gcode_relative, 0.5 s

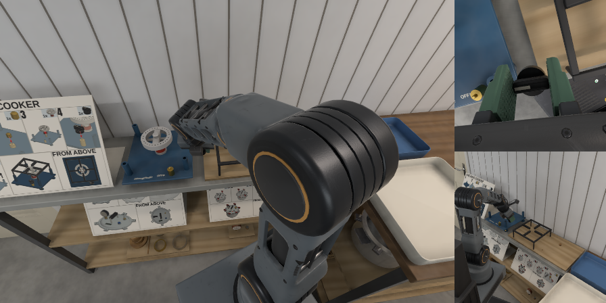R 461 -5 938, 40 -21 -89, -46 -89 0, 35. Base. Head -27 47. Camera 11 130 1407, 61 -31 -73, -45 -89 0

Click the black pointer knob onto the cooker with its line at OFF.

G91 G1 X19.1 Y92.0 Z-11.5 A0.3 B0.0 C6.9 S25.1
